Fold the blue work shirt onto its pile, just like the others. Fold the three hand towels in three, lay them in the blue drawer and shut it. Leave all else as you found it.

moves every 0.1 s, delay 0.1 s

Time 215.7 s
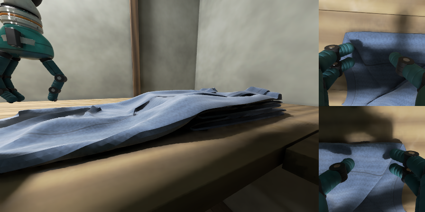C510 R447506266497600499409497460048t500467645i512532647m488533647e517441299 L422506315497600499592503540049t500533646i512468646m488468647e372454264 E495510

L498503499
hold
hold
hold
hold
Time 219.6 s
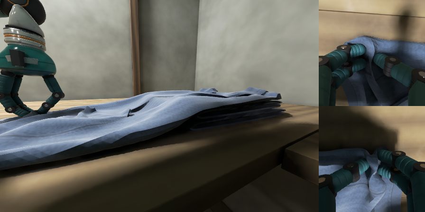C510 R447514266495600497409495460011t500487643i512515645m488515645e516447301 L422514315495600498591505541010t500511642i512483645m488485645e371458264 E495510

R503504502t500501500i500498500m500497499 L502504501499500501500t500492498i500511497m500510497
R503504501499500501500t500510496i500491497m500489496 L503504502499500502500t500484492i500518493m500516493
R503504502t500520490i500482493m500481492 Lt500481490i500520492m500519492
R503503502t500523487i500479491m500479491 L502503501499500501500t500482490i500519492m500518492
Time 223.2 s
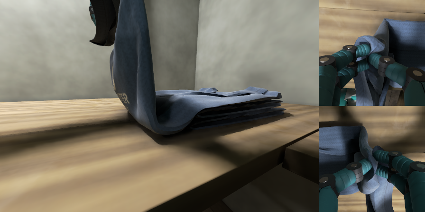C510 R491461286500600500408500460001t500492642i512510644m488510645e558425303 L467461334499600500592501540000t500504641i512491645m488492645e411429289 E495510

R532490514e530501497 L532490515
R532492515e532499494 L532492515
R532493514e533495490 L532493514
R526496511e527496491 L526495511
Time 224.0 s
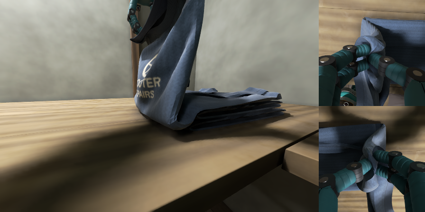C510 R512456295500600500408500460001t500492642i512510644m488510645e581425299 L488456344499600500592501540000t500504641i512491645m488492645e440426294 E495510

hold
hold
hold
R499500500 L499500500
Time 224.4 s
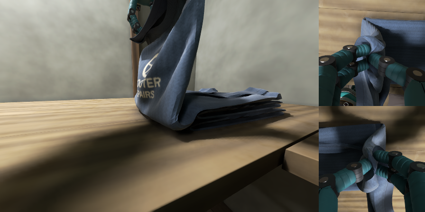C510 R512456295500600500408500460001t500492642i512510644m488510645e581425299 L488456344499600500592501540000t500504641i512491645m488492645e440426294 E495510

R498499500500499500500 L497500499500499500500 B500500498
R496499500 L495500499 B500500495
R495500501500498500500 L492500499500498500500 B500500492
R493500501500498500500 L489500499500497499500 B500500489
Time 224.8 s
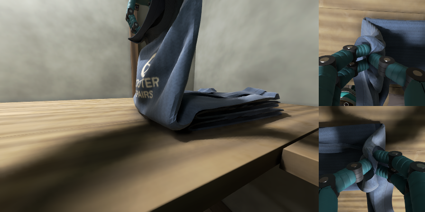C510 R510456295500600500409500459001t500492642i512510644m488510645e579425299 L486456343499600500591501541000t500504641i512491645m488492645e438426294 E495510

R491500501500497500500 L487500499500497499500 B500499487
R490500500500497500500 L484500498500497500500 B500499485
R489500500500497500500 L483500497500497501500 B500500483
R487500500500496500500 L481499497500496500500 B500500481
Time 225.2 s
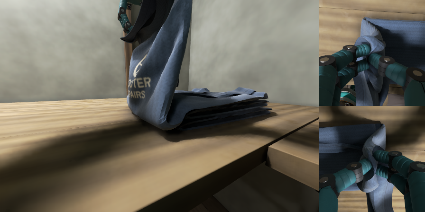C510 R507456295500600500411500455001t500492642i512510644m488510645e575425301 L480456343500600500589500545000t500504641i512491645m488492645e431426293 E495510

R486500500500496500500 L479499496499496500500 B500500479
R486500500500496500500 L479500495499496500500 B500499478
R486500500500495500500 L479500495500496500500 B500499478
R486500500501495500500 L478500495500495500500 B500500478
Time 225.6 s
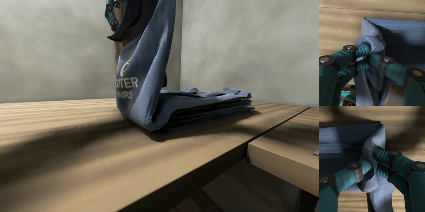C510 R500456295500600500414500449001t500492642i512510644m488510645e569425302 L471456341500600500586500551000t500504641i512491645m488492645e423427291 E495510

R485500499501496500500 L478500494500495500500 B500500477
R484500498500496500500 L478500494500496500500 B501499477
R486500499500496500500e487497499 L480500494500496500500 B501499478
R487500499500495500500e488497498 L481500495500496500500e483499491 B500500480
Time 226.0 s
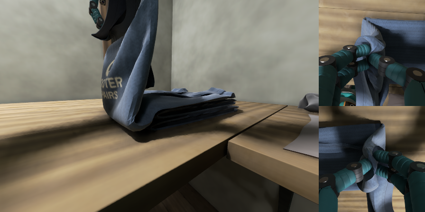C510 R494456295501600500417500444001t500492642i512510644m488510645e562425303 L461456338500600500583500556000t500504641i512491645m488492645e414427289 E495510

R487499498500496500500 L481500494500496500500e484498491 B500500481
R488499497500497500500 L482499493500496500500 B500500482
R490500499500497501500 L485500495499497500500 B500499483
R491501500500497500500 L488501496499497500500 B500499486
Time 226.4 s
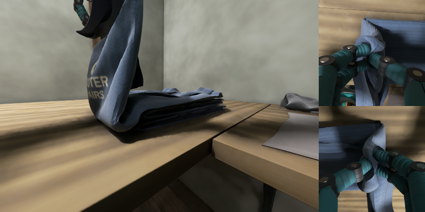C510 R488456294501600500421500439001t500492642i512510644m488510645e557424303 L453456336500600500579500561000t500504641i512491645m488492645e407427285 E495510

R493500499500497500500 L490500496 B500500489
R494500498 L491500496500499500500 B500500491
R496500499500499500500 L493500497500499500500 B500500493
R498500500 L497500499500499500500
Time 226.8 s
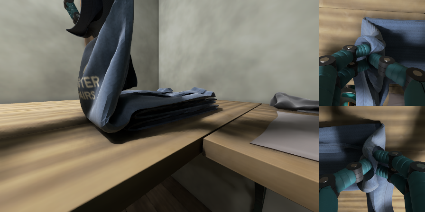C510 R485456294500600500423500436001t500492642i512510644m488510645e555424302 L449456334500600500577500564000t500504641i512491645m488492645e403427284 E495510

hold
hold
hold
hold
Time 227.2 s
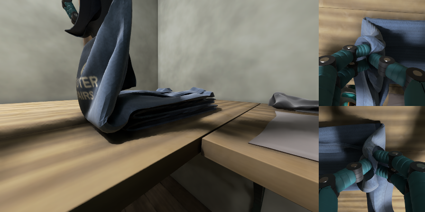C510 R485456294500600500423500436001t500492642i512510644m488510645e554424302 L448456334500600500577500564000t500504641i512491645m488492645e402427283 E495510

R501500501 L501500501
R506500505 L507500506
R513501511 L513501512501500500500
R521503516e523499499 L521503518
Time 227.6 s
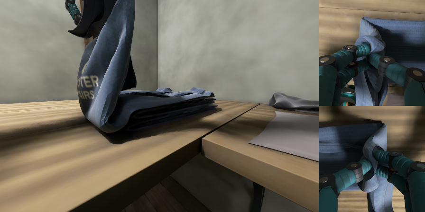C510 R487456295500600500423500436001t500492642i512510644m488510645e555424303 L450456336500600500577500564000t500504641i512491645m488492645e404427284 E495510

R525505519e529498497 L525504523501500499500
R526507520e528504500 L527505524502500499500
R526509520e526509502 L526507523502500499500
R525509520e525507500 L525509522502500499500
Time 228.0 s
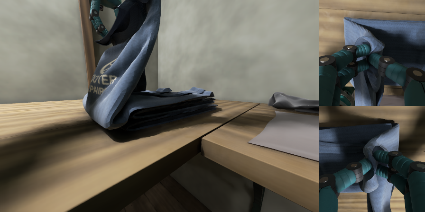C510 R497459304500600500423500436001t500492642i512510644m488510645e566425302 L461458345501600501577498564000t500504641i512491645m488492645e415428290 E495510

R524510519e525503496 L525510520502500499500
R523513519e525504496 L524512520503500499500
R523516519 L523517520503500499500
R522520519 L521520519503500498500
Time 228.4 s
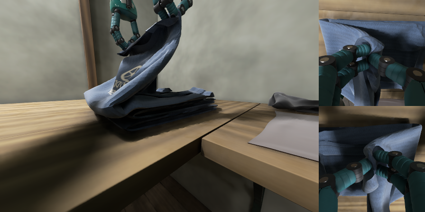C510 R508464312500600500423500436001t500492642i512510644m488510645e577428302 L472464354502600504577495564000t500504641i512491645m488492645e427430295 E495510

R522523519 L520523518503500498500
R521523518 L520524517503500498500i500520490
R520524517 L520525516503500499500
R519525516 L518525516503500499500
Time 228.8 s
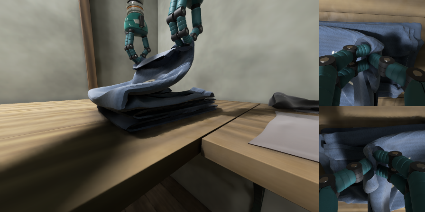C510 R517474320500600500423500436001t500492642i512510644m488510645e586435302 L481474362505600508577491564000t500504641i512491645m488492645e436436299 E495510

R517526515e516512497 L517526515503500498500
R516527515 L516527514503500498500
R515527513 L515527513503500499500
R513522510 L513521510
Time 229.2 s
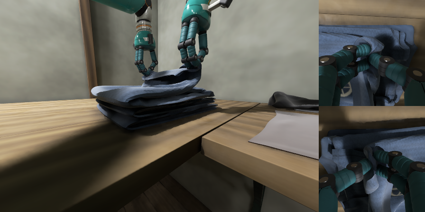C510 R525485327500600500423500436001t500492642i512510644m488510645e593440301 L489485369507599512576487563000t500504641i512491645m488492645e443442301 E495510

R509515506 L508516507501500499500
R504508503 L503508503
hold
L500500500
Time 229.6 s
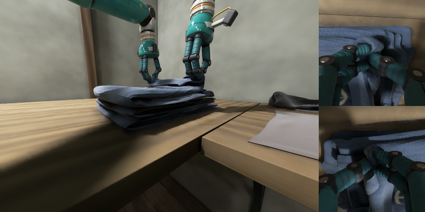C510 R528491329500600500423500436001t500492642i512510644m488510645e596444301 L492491371508599513576485563000t500504641i512491645m488492645e446446302 E495510

hold
L501500501
R503501502502500498500 L503502503502499500500
R506502504504500496500 L506503505503499499500
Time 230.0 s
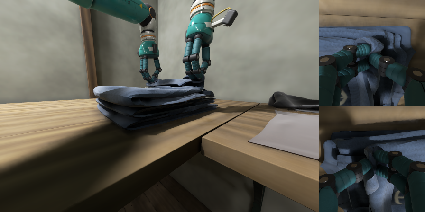C510 R528491329500600500423500436001t500492642i512510644m488510645e596444301 L492491371508599513576485563000t500504641i512491645m488492645e446446302 E495510

R507503505504500496500 L507504506503500498500
R507504505504500496500 L507504506
R507504505504500495500 L507504507503500499500
R507503504504500495500 L508503507503500499500
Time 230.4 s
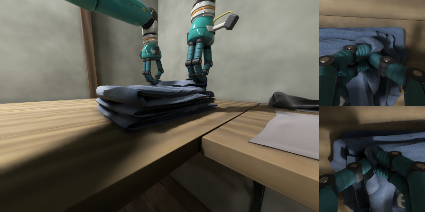C510 R531493332507600506424509436001t500492642i512510644m488510645e596444301 L495493374510598517576481563000t500504641i512491645m488492645e448447303 E495510

R504502502 L504502504502500499500
hold
hold
hold
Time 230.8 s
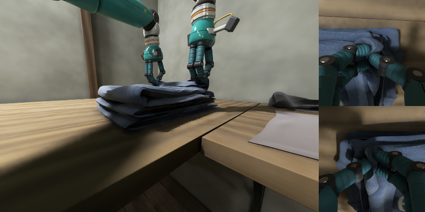C510 R533493333510599509424514436001t500492642i512510644m488510645e596444301 L497493376511597520575479562000t500504641i512491645m488492645e449448303 E495510

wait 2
Rt500521488i500483493m500482492 Lt500481489i500518491m500517491
Rt500509496i500493498m500492497 Lt500494496i500508496m500507496
Rt500495502i500504502m500504501 Lt500509503i500495501m500495501
Rt500490503i500508502m500508502 Lt500514504i500491502m500490502
Rt500489503i500509502m500509502 Lt500515505i500490502m500489502
Rt500491502i500506501m500508501 Lt500510502i500493501m500492501
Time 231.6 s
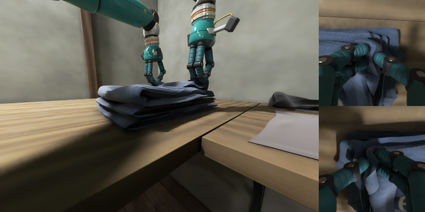C510 R533493333510599509424514436012t500485645i512515646m488514646e596444301 L497493376511597520575479562011t500514644i512486646m488486646e449448303 E495510

Rt500497500i500502500m500503500 Lt500503500i500497500m500497500
hold
R500500501t500496500i500505500m500504500 L501500501t500504500i500495500m500496500
R501500502t500496500i500505500 L502500501
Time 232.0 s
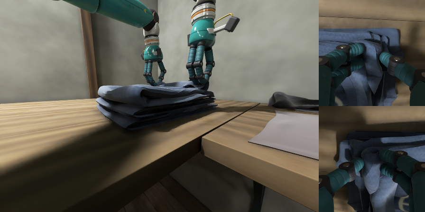C510 R533493333510599509424514436021t500480645i512518646m488519646e596444301 L497493376511597520575479562021t500520645i512481646m488481647e449448303 E495510

R503500503t500492500i500508500m500508500 L503499502t500508500i500492500m500492500
R504500503t500494500i500507500m500507500 L504499503t500507500i500493500m500493500
R504499503t500494500i500507500m500507500 L505499503t500507500i500493500m500493500
R505499504t500493500i500508500m500508500 L504499504t500507500i500493500m500492500
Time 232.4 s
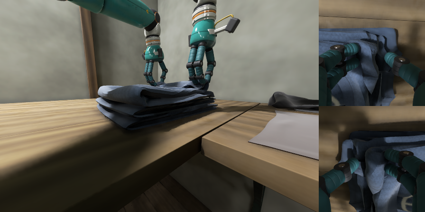C510 R534493334510599509424514436037t500472646i512526647m488526646e597444301 L498493377511597520575479562037t500528645i512473647m488474647e453448302 E495510

R504499504 L504499504
R504499503 L504499503
R503500502 L503499502i500498500
R501500501 Lt500501500
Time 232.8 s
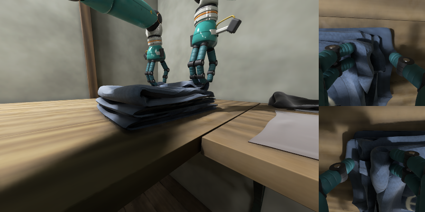C510 R536493335510599509424514436049t500466646i512533647m488533646e597444300 L500493378511597520575479562049t500533645i512468647m488467647e459449301 E495510

hold
hold
hold
R503499503501500499500 L503499503501500499500
R506499505502500497500 L506499505503500498500
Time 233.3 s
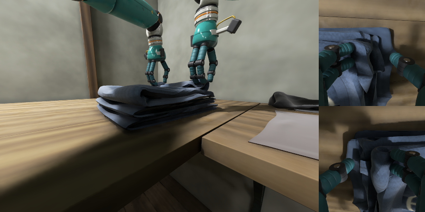C510 R536493336510599509424514436050t500466646i512533647m488533646e598444300 L500492378511597520575479562050t500534645i512467647m488467647e461450301 E495510

R508499506503500496500e500495498 L508499506504500498500
R507498506503500496500 L507498506504500498500
R507498506503500496500 L508498506504500498500
R507498505503500497500 L507498506504500498500
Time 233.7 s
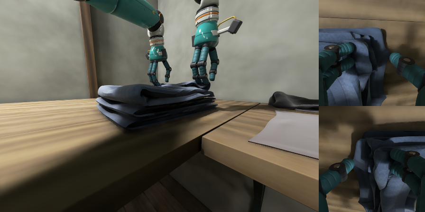C510 R539492338515598513425520437050t500466646i512533647m488533646e598443299 L503492381514596524575474561050t500534645i512467647m488467647e462450301 E495510

R504499503502500498500
L501500501501500499500
hold
L500500501
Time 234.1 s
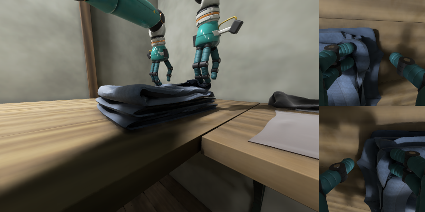C510 R541491340518597516426524438050t500466646i512533647m488533646e598443299 L505491382516595528574470560050t500534645i512467647m488467647e462450301 E495510

hold
hold
hold
hold
R503500503 L502500502501500499500
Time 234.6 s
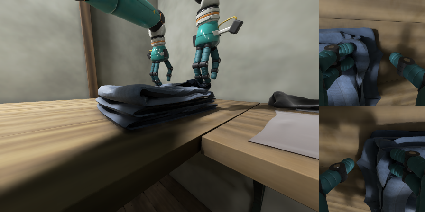C510 R541491340519597516426524438050t500466646i512533647m488533646e598443299 L505491382516595528574470560050t500534645i512467647m488467647e462450301 E495510

R506501505501500499500 L505500505502500498500
R510501507502500498500 L509500507504500497500
R512500509502500497500 L511499508505500497500
R512500510502500497500 L510499510505500497500
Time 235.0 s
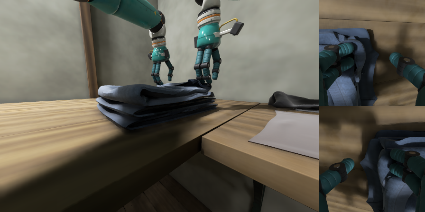C510 R544492341520597517426526438050t500466646i512533647m488533646e599443299 L508491384519593531573466559050t500534645i512467647m488467647e463450300 E495510

R512501509502500498500 L511499509505500496500
R510500507501500498500 L509499507504500497500
R506500505501500499500 L504499506503500498500
R503500503501500499500 L503500503
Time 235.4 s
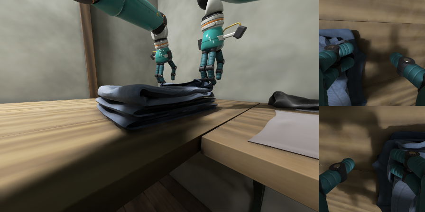C510 R549492345523595519427530439050t500466646i512533647m488533646e600443298 L512490388523590537571458556050t500534645i512467647m488467647e467452300 E495510

hold
hold
L500500500
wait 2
R502493501 L501493500502500499500
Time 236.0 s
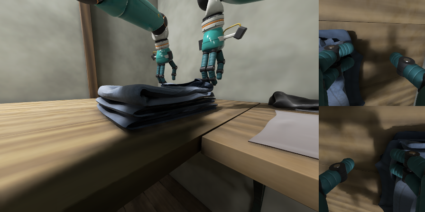C510 R550492346524595520427531439050t500466646i512533647m488533646e600444298 L513490389524589539571457556050t500534645i512467647m488467647e468452299 E495510

R504486502 L501487498503500498500
R500481502 L498483494502501498500
R493479500500500501500 L497481489
R484481497e488487503 L494483484499500500500
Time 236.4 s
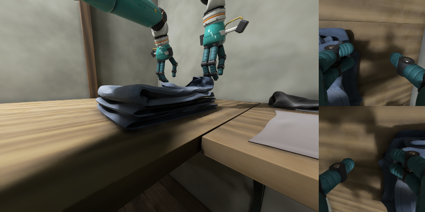C510 R550486347524595520427531439050t500466646i512533647m488533646e600442298 L513486388526587541570454554050t500534645i512467647m488467647e459448301 E495510

R476485494501500500500e482481504 L490488481497500502500
R472491493501500498500e479484505 L487494479496500502500
R471498492502500498500e477491507 L488499478495500501500
R471502492502500498500e477490506 L488501479496501500500
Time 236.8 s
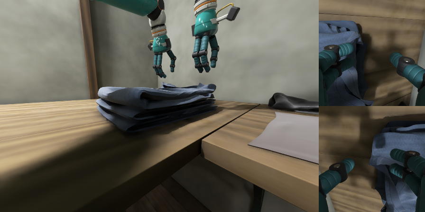C510 R541481345524595521427532439050t500466646i512533647m488533646e593436299 L509481380524589539571457555050t500534645i512467647m488467647e447443301 E495510

R471502491502500497500e476486504 L488501479497501500500
R475502492502500498500e478490504 L489503481497500500500
R482503494501500499500 L492505486497500500500
R490503497501500499500 L497503493
